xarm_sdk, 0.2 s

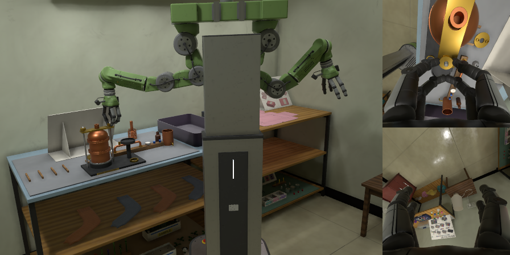R 105 -568 1134, 3 -34 -94, 100 8 0, 126, tips 18 -74 147, 18 74 147, -18 74 147, -18 -74 147. L 123 610 1017, -1 0 -100, 70 71 0, 19, tips 19 17 146, 18 -18 146, -18 -6 142, -18 4 142. Base. Camera -1645 190 1454, 96 0 -26, -1 -100 -4
right.set_servo_cartesian([104.9, -568.1, 1133.8, 179.9, 19.9, 94.7])
right.set_gripper_position(850)
right.move_thumb(18.4, -73.9, 146.6)
right.move_index(18.4, 73.7, 146.7)
right.move_middle(-18.4, 73.7, 146.7)
right.move_ring(-18.4, -73.7, 146.7)
left.set_servo_cartesian([123.4, 609.7, 1016.8, -179.9, -0.3, 135.6])
left.set_gripper_position(131)
left.move_thumb(19.0, 17.0, 146.3)
left.move_index(18.4, -18.4, 146.2)
left.move_middle(-18.4, -5.9, 141.9)
left.move_ring(-18.4, 4.2, 141.7)
base.move(0.0, 0.0, 0.0)

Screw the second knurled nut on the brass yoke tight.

right.set_servo_cartesian([104.8, -568.1, 1133.8, 179.8, 20.0, 94.7])
right.move_thumb(18.4, -73.8, 146.7)
right.move_index(18.4, 73.6, 146.7)
right.move_middle(-18.4, 73.6, 146.7)
right.move_ring(-18.4, -73.6, 146.7)
left.set_servo_cartesian([121.0, 606.3, 1016.2, -179.8, -0.2, 127.1])
left.set_gripper_position(33)
left.move_thumb(18.5, -8.7, 133.5)
left.move_index(18.4, 17.4, 127.2)
left.move_middle(-18.4, 15.0, 129.9)
left.move_ring(-18.4, -16.3, 129.7)
